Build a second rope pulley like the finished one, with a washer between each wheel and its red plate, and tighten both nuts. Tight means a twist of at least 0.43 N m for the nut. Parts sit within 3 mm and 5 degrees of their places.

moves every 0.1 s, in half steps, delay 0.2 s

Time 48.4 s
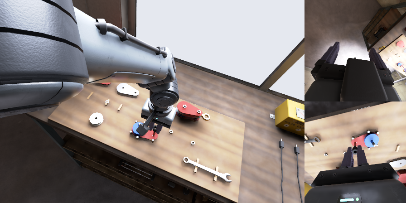C555 R510634314501600502407500536017e474513270 L331571393504600501600496503094e284502336

R502504500
R500506500
R499506498
R499508498
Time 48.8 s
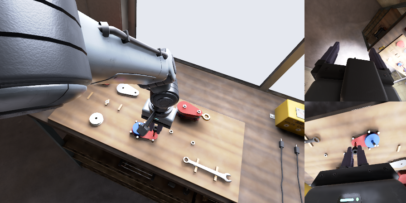C555 R510634314501600502407500536017e474514271 L331571393504600501600496503094e284502336

R500510500
R500512502
R500510502
R500510500
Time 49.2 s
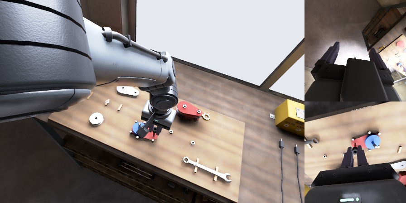C555 R510637314500600501407500536017e475515271 L331571393504600501600496503094e284502336

R502512500
R500512500
R500510500
R500510500e502502509
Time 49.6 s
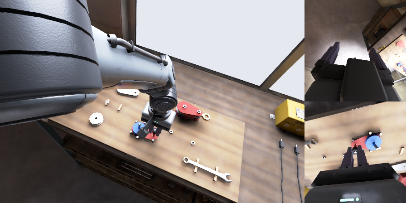C555 R510639314501600501407500536017e476517272 L331571393504600501600496503094e284502336

R500512500
R500512500
R500512500
R500510500
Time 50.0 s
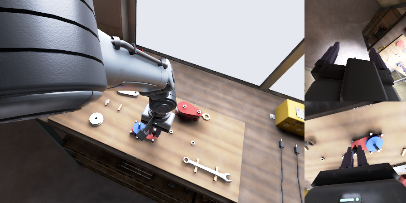C555 R510642314501600502407500536017e476518273 L331571393504600501600496503094e284502336

R500510500
R500512500
R500512500
R500510500
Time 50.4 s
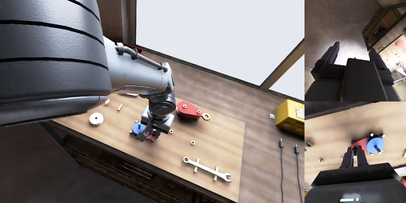C555 R510644314501600502407500536017e477520273 L331571393504600501600496503094e284502336

R500510500
R500510500
R500506500
R500504500
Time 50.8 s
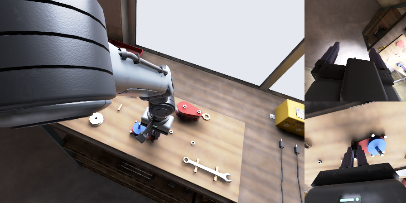C555 R510646314501600502407500536017e478521274 L331571393504600501600496503094e284502336

hold
R500504500
hold
R500500500
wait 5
R500500500500500500515
R500500500500500500510
hold
hold
hold
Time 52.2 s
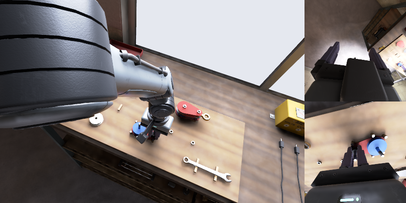C555 R510647314501600502407500536017e478521274 L331571393504600501600496503094e284502336

hold
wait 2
R500492498
R500484498
R500478500
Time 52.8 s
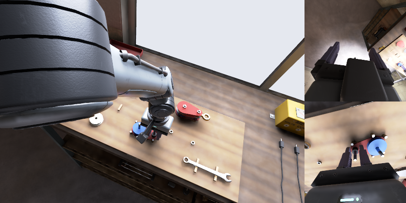C555 R510646314501600502407500536027e477521274 L331571393503600501600496503094e284502336

R500476502
R500472500
R500468500
R500466500
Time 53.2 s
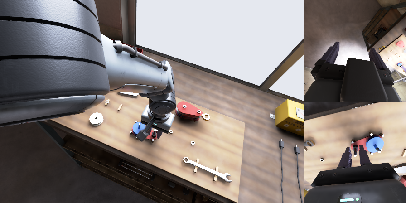C555 R510641314501600502407500536027e476517272 L331571393504600501600496503094e284502336

R500462500500498500500
R499460504500494500500
R496460507500490502505
R489468518500480502500
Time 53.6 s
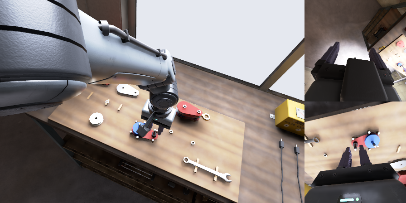C555 R510632314501600502406500534027e473512271 L331571393504600501600496503094e284502336

R480476528500472500513
R474488537498468500500
R473496541500466500508
R473502543500464500500
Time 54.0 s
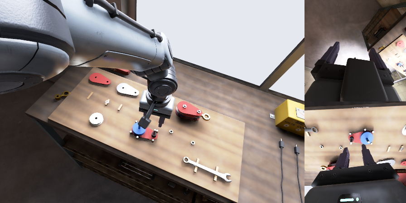C555 R507627320500600501401500515040e471509273 L331571393503600501600497503094e284502336

R472502544500464500508
R470502546500464500500
R470502546500462500508e497500534
R470502546500462500500e494498538
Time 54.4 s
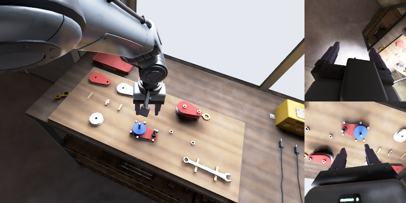C555 R502627329500600501400500492055e472509277 L331571393503600501600497503094e284502336

R472500546500462500508
R472500546500462500500
R472502546500462500505
R469502548500462500500
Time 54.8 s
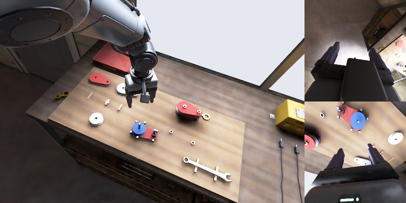C555 R495627340500600501409500460071e471509287 L331571393503600501600497503094e284502336

R469502548500464500500
R472500546500464500500
R472500544500464500500
R471500542500464500500
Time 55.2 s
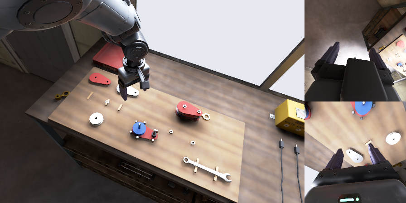C555 R489628351499600500424500435076e470510295 L331571393503600501600497503094e284502336

R471502542500464500500
R475500543500466500500e479494540
R477500542500468500500e479496540
R476504537500470500500e482500537
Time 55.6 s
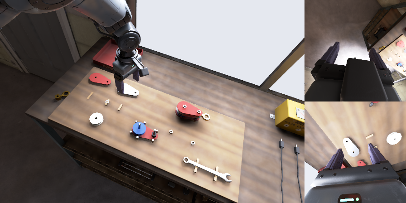C555 R483628361499600500444500417076e466510304 L331571393503600501600497503094e284502336

R477510533501472502500e483502533
R483518527502480500500e488508530
R487524519500488500500e494516525
R491530512500494500500
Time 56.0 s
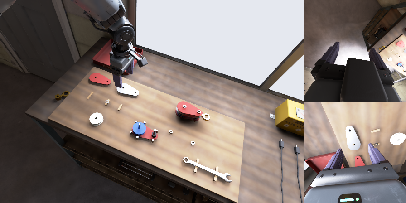C555 R479630368499600500462500408076e463511312 L331571393503600501600497503094e284501336

R497532505
R500530500
R500526498
R500522500
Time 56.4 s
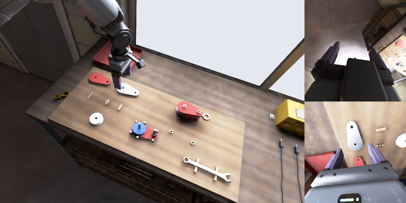C555 R478637370499600500464499407076e463515315 L331571393503600501600497503094e284502336

R500518502
R500510500
hold
hold
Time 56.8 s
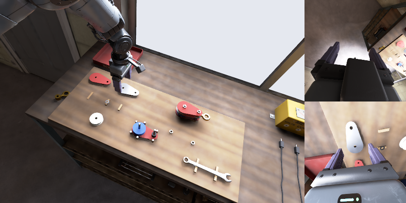C555 R478641370499600500464500407076e464517316 L331571393503600501600497503094e284502336

R500500500
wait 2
R502506500500500500497
R502514500500500500496
R500520500
R500522500
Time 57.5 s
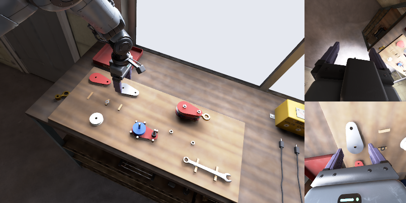C555 R478642370499600500464499407076e464518317 L331571393504600501600496503094e284502336

R500522500500500500497
R502520500500500500496
R502518500
R500516502
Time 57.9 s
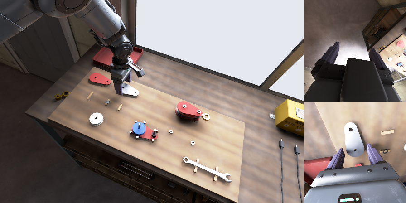C555 R478647370499600500464499407068e464522319 L331571393503600501600496503094e284502336

hold
R500502500
R502500499500500500460
R500500498500500500460
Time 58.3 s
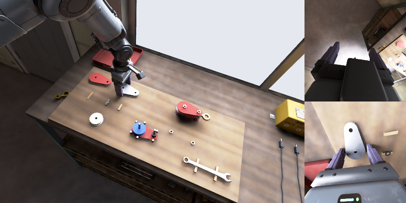C555 R478649370499600500464499407068e464523319 L331571393503600501600496503094e284502336

R500500500500500500460
R500500500500500500490
R500500500500500500490
R500500500500500500490
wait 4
R500496500
R500492500
R500488500
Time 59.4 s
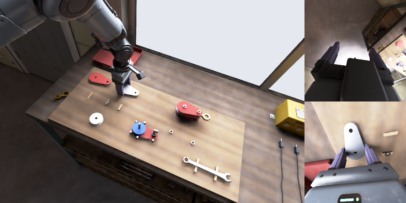C555 R478649370499600500464499407056e464523319 L331571393504600501600496503094e284502336

R498486501
R498486501
R500486500
R502488500
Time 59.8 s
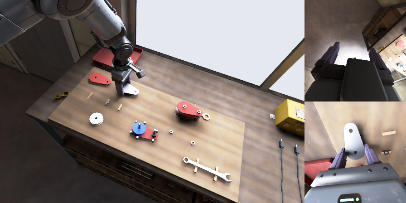C555 R478646370499600500464499407056e464521318 L331571393504600501600496503094e284502336

R502492500
R500496500
hold
hold
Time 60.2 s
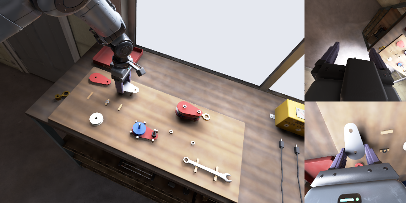C555 R478644370499600500464499407056e464520318 L331571393504600501600496503094e284502336

R501492496
R501484494
R504480493
R504478491
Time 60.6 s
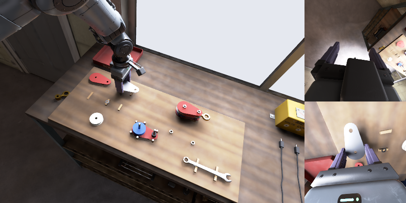C555 R478642369499600500464500407056e464519316 L331571393504600501600496503094e284502336

R505474487e500478484
R509472482e501476480
R510478476e504480474
R512484468e505484470
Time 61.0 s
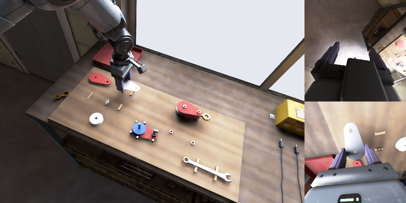C555 R480637367499600500464500407056e465514312 L331571393504600501600496503094e283501336

R516488463e508484467
R518490461e508486467
R519490459e506484467
R520490455500498500500e505484466
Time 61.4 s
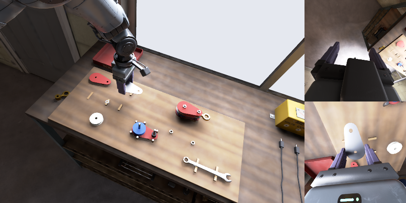C555 R483634359499600500464500407056e466511305 L331571393504600501600496503094e283501336

R520490455e505484466
R520492455e504486468
R520492454e502484469
R519492451e500484469
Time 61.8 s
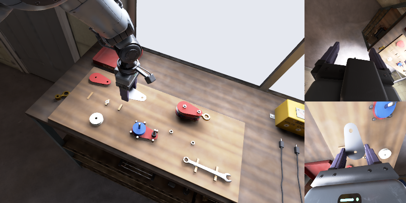C555 R487632349499600500465500406056e467508298 L331571393504600501600496503094e283501336

R518492453e497484470
R518492453e497484472
R520492454e496484474
R520494455
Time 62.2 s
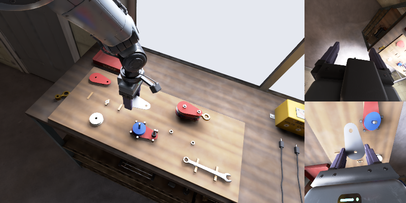C555 R491630338499600500465500406056e467504291 L331571393504600501600496503094e284502336

R519496457
R519496459
R519498459
R516500461
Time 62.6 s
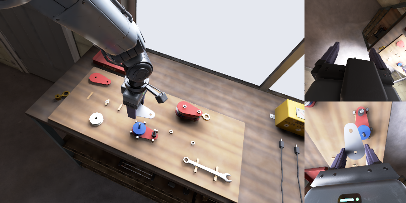C555 R495629329499600500465500406056e466501286 L331571393504600501600496503094e283502336

R515506467
R513512472
R509518482
R504522491
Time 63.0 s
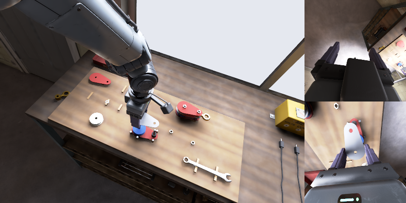C555 R498630321499600500465500406056e466501283 L331571393504600501600496503094e284502336

R501522496
R500518498
R500512500
hold
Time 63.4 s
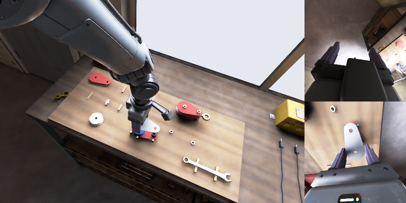C555 R499635320499600500465500406056e468504283 L331571393504600501600496503094e284501336

hold
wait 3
R500502500
hold
R502504500
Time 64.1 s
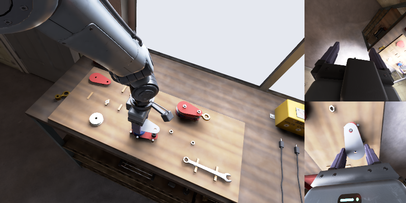C555 R499635320499600500465500406056e468505283 L331571393504600501600496503094e284501336

R502504500
R500504500
R498504500
R498506500
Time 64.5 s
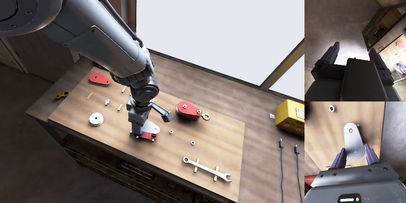C555 R499636320499600500465500406056e469505283 L331571393504600501600496503094e284501336

R500506500
R502506500
R500508500
R500508500
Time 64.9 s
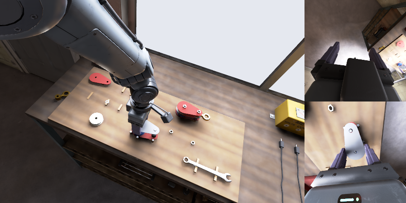C555 R499638320499600500465500406056e469506284 L331571393504600501600496503094e284501336

R500508500
R500508500
R500510500
R500510500
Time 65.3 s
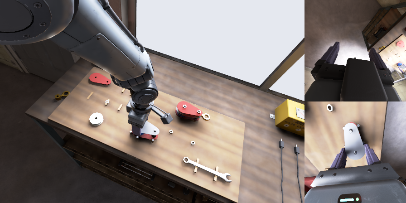C555 R499639320499600500465500406056e470508284 L331571393504600501600496503094e284501336

R500508500
R500508502
R500510502
R500510500
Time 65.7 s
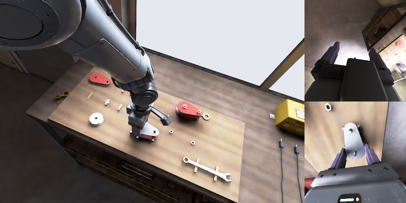C555 R499642320499600500465500406056e471509284 L331571393504600501600496503094e284501336

R500508498
R500508500
R500508500
R500506500
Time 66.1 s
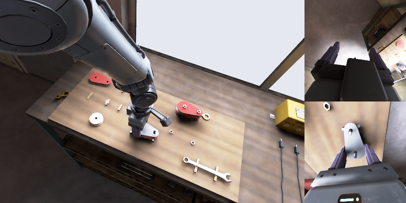C555 R499644320499600500465500406056e472511285 L331571393504600501600496503094e284501336

R500504500
R500504500
hold
R500502500
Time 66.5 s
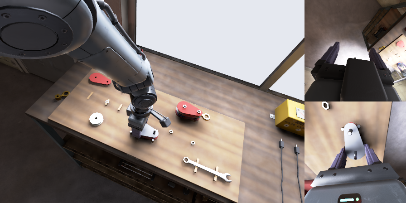C555 R499645320499600500465500406056e472512285 L331571393504600501600496503094e284501336

hold
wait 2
R500500500500500502514
R500500500500500502510
hold
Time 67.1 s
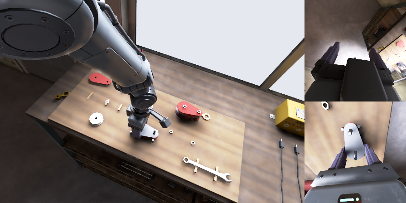C555 R499645320499600500465499406056e473512285 L331571393504600501600496503094e284501336

hold
hold
hold
hold
